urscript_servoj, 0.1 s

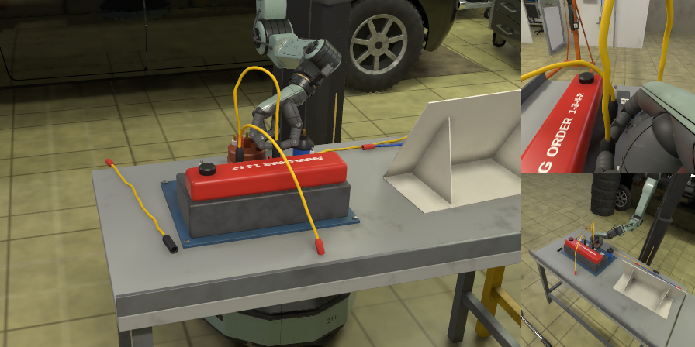R joints -69 9 95 -45 -83 111, 426 453 139, 34 44 -83, 82 -57 3, 5, tips 24 37 128, 24 69 130, 8 54 75, -13 51 67. Torso joints 730. Base. Camera 1418 1545 843, -58 -67 -46, -76 65 2
servoj([-1.1981, 0.1498, 1.6668, -0.7939, -1.4467, 1.9441])
rq_move(243)
set_thumb([0.024, 0.037, 0.128])
set_index([0.024, 0.069, 0.130])
set_middle([0.008, 0.054, 0.075])
set_ring([-0.013, 0.051, 0.067])
set_torso([0.730])
set_base([0.000, 0.000, 0.0000])

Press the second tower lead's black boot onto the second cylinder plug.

servoj([-1.1955, 0.1525, 1.6372, -0.7941, -1.4273, 1.9601])
rq_move(255)
set_thumb([0.024, 0.052, 0.123])
set_index([0.027, 0.055, 0.122])
set_base([0.000, 0.000, 0.0003])
